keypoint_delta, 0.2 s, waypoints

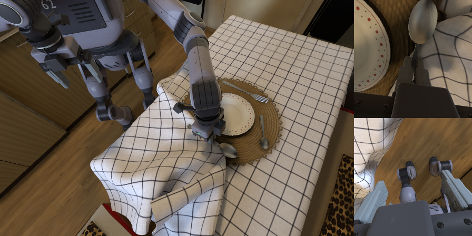R -321 344 340, 0 100 0, -99 0 -16, 94. L 68 498 197, 14 99 -10, -59 0 -81, 9. Camera 538, -7 87 48, 100 8 0

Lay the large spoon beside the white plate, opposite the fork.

R500500500 L500514500492500487508500510
